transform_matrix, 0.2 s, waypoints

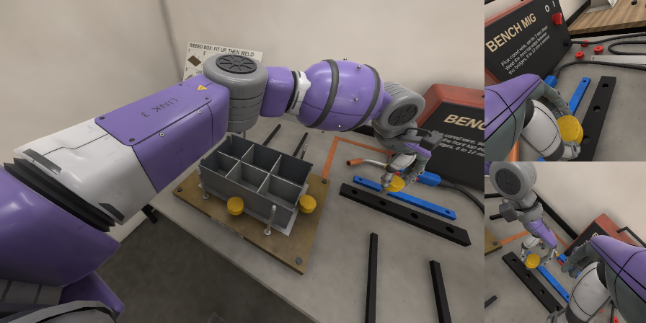R 491 -250 255, 0 0 -100, 96 29 0, 63, tips 15 7 124, 23 86 126, 6 86 125, -10 40 66. L 593 -156 100, -16 -15 -98, -72 70 1, 35, tips 15 -20 124, 24 -69 126, 7 -71 126, -10 -41 57. Base. Camera 172 41 433, 60 36 -71, 52 -85 0
right matrix: -0.292 0.956 -0.005 0.491 0.956 0.292 -0.002 -0.250 0.000 -0.005 -1.000 0.255; gripper: 0.063; thumb: 0.015 0.007 0.124; index: 0.023 0.086 0.126; middle: 0.006 0.086 0.125; ring: -0.010 0.040 0.066
left matrix: -0.680 -0.716 -0.158 0.593 -0.699 0.698 -0.153 -0.156 0.220 0.006 -0.976 0.100; gripper: 0.035; thumb: 0.015 -0.020 0.124; index: 0.024 -0.069 0.126; middle: 0.007 -0.071 0.126; ring: -0.010 -0.041 0.057
base: 0.000 0.000 0.000

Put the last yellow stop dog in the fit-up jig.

right matrix: -0.292 0.956 -0.005 0.491 0.956 0.292 -0.003 -0.250 -0.001 -0.006 -1.000 0.255
left matrix: -0.755 -0.632 -0.174 0.611 -0.618 0.775 -0.134 -0.104 0.220 0.006 -0.976 0.109; gripper: 0.020; thumb: 0.018 -0.047 0.116; index: 0.022 -0.055 0.121; middle: 0.006 -0.058 0.121; ring: -0.010 -0.042 0.056
